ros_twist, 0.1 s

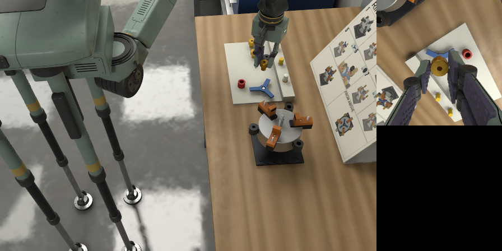R 655 2 192, 0 0 -100, -84 55 0, 23. Base. Camera 409 -854 1009, 1 61 -79, 100 -6 -4

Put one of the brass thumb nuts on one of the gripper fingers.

twist: {linear: {x: -0.028, y: -0.212, z: 0.039}, angular: {x: 0.06, y: 0.02, z: 0.97}}
gripper: {position: 0.014}
cmd_vel: {linear: {x: 0.000, y: 0.000}, angular: {z: 0.00}}
